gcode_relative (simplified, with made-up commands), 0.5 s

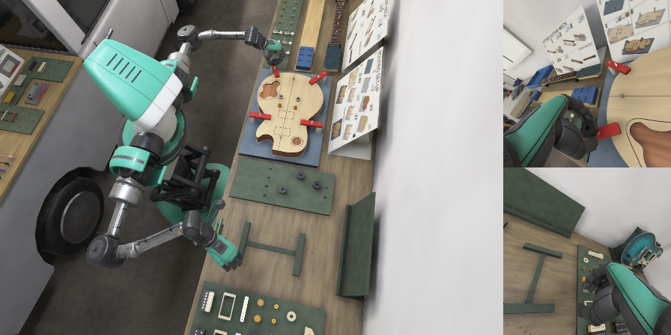R 453 -416 207, 0 1 -100, 91 -42 -1, 28, tips 15 25 124, 21 68 125, 4 69 125, -12 69 122, -27 71 109. L 411 532 122, 0 0 -100, -76 -65 0, 30, tips 15 -23 124, 24 -68 125, 7 -69 125, -10 -43 55, -22 -42 50. Base. Camera 649 -575 1303, -17 40 -90, 97 23 -8

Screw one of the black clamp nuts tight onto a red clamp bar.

T1 G91 G1 X0.0 Y0.0 Z0.0 A0.0 B0.0 C0.0 S28.1
T2 G91 G1 X-1.2 Y2.2 Z-12.2 A0.0 B0.0 C0.0 S15.8
